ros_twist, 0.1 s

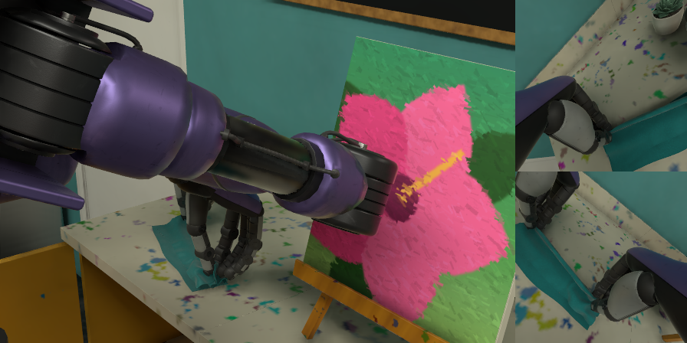R 570 149 41, -12 1 -99, 99 -8 -12, 0, tips 26 69 218, 37 92 220, 6 87 219, -22 88 212, -48 91 191. L 687 404 39, -20 5 -98, -95 25 20, 0, tips 25 -62 218, 36 -84 218, 7 -85 218, -22 -88 213, -48 -91 191. Camera -277 -1143 824, 56 75 -36, 80 -60 -2

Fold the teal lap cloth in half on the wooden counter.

right_twist: {linear: {x: 0.028, y: 0.005, z: 0.102}, angular: {x: 0.00, y: 0.00, z: 0.00}}
right_gripper: {position: 0.000}
right_thumb: {thumb_x: 0.000, thumb_y: 0.000, thumb_z: 0.000}
right_index: {index_x: 0.000, index_y: 0.000, index_z: 0.000}
right_middle: {middle_x: 0.000, middle_y: 0.000, middle_z: 0.000}
right_ring: {ring_x: 0.000, ring_y: 0.000, ring_z: 0.000}
right_little: {little_x: 0.000, little_y: 0.000, little_z: 0.000}
left_twist: {linear: {x: 0.000, y: 0.000, z: 0.000}, angular: {x: 0.00, y: 0.00, z: 0.00}}
left_gripper: {position: 0.000}
left_thumb: {thumb_x: 0.000, thumb_y: 0.000, thumb_z: 0.000}
left_index: {index_x: 0.000, index_y: 0.000, index_z: 0.000}
left_middle: {middle_x: 0.000, middle_y: 0.000, middle_z: 0.000}
left_ring: {ring_x: 0.000, ring_y: 0.000, ring_z: 0.000}
left_little: {little_x: 0.000, little_y: 0.000, little_z: 0.000}
